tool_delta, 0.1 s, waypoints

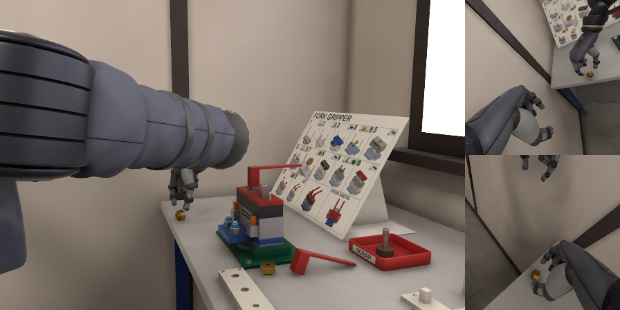R -133 263 959, -12 99 -10, -64 0 76, 24, tips 15 20 124, 15 74 125, 6 44 74, -10 40 66, -21 39 60. L -352 136 998, 0 100 0, -68 0 -74, 24, tips 15 -20 124, 15 -74 126, 6 -43 74, -10 -40 66, -22 -39 59. Base. Camera 308, 0 15 99, 100 0 0

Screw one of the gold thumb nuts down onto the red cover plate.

R499499509501500500499t500502500i500498500m500500500r500500499l500500500 L501500500500500500500t500500500i500500500m500500500r500500500l501500499 B500500500
